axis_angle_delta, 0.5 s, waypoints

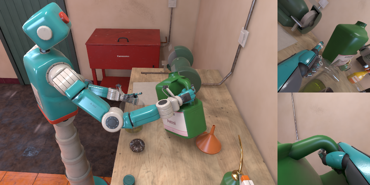R 444 -425 1169, 90 39 -18, 43 -76 48, 0, tips 24 43 67, 13 23 47, 3 22 47, -6 20 44, -14 19 43. L 328 -208 1024, -24 -96 15, -95 27 18, 0, tips 42 -63 52, 14 -25 42, 3 -25 40, -8 -25 38, -19 -29 36. Camera -166 -793 1657, 52 61 -60, 75 -66 -1

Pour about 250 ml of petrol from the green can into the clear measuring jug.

right position: -0.1 0.1 0.1; rotation: -0.06 0.92 -0.39 1.2; thumb: -0.1 0.3 -0.2; index: 0.2 0.7 -1.2; middle: 0.1 0.7 -1.0; ring: -0.1 0.9 -0.9; little: 0.0 0.8 -1.5
left position: -0.1 -0.1 -1.0; rotation: -0.03 0.82 -0.57 0.9; thumb: 0.0 0.0 0.0; index: 0.1 -0.2 -0.3; middle: 0.0 -0.2 -0.3; ring: 0.1 -0.3 -0.2; little: 0.0 0.0 -0.1
